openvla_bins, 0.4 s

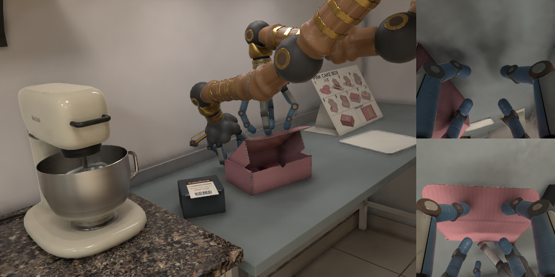R 193 -38 1168, 14 97 17, -95 9 28, 84, tips 0 -52 179, 52 -1 179, 0 52 179, -51 0 179. L 101 59 1352, 42 71 57, -85 8 53, 80, tips 0 50 179, 49 0 179, 0 -50 179, -49 0 179. Base. Camera 1351, -8 -96 -27

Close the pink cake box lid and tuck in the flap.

128 134 130 146 124 138 110 128 128 128 128 129 129 128 128 128 128 128 128 128 128 128 128 128 128 105 128 128 128 128 128 128 128 128 128 128 128 128 128 128 128
